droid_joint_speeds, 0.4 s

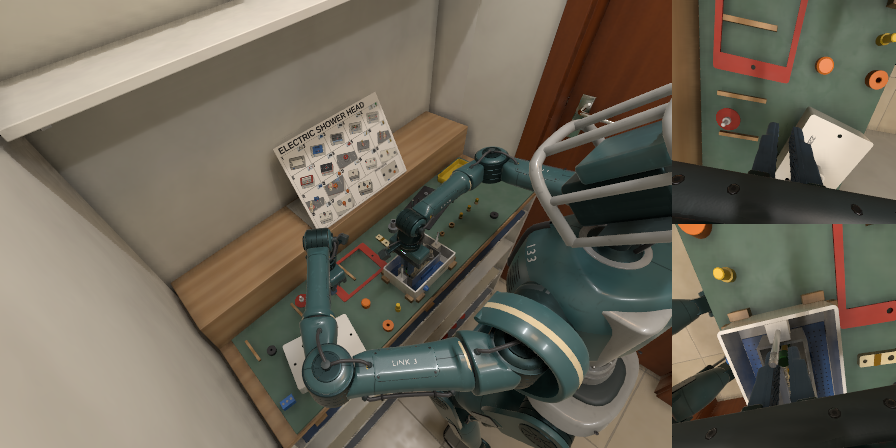R joints 83 4 -94 89 -97 86 -4, 397 69 81, 0 0 -100, 100 -1 0, 11. L joints 90 56 -91 96 -90 89 -53, 485 298 144, 0 0 -100, -100 4 0, 14. Torso joints 379. Base. Camera 48 534 936, 56 -38 -74, -66 -74 -13

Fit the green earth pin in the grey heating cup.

[-0.01, 0.00, -0.01, -0.01, -0.01, -0.01, 0.00, 1.00, 0.00, 0.00, 0.00, 0.00, 0.00, 0.00, 0.00, 0.87, 0.000, 0.000, 0.000, 0.000]
